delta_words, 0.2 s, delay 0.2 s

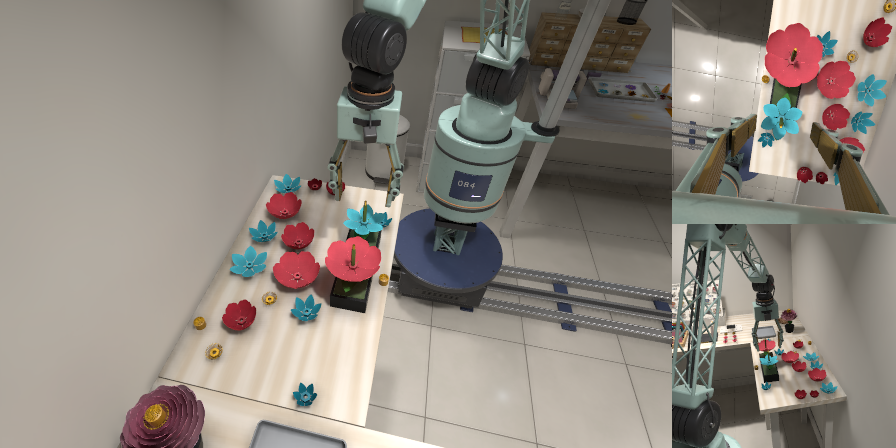R 63 589 699, -1 100 0, -98 -1 18, 106. Base. Camera 788, 0 70 71, 100 0 0

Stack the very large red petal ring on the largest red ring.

R left 50 up 4 near 29 ccw 12 open 9 B500500500
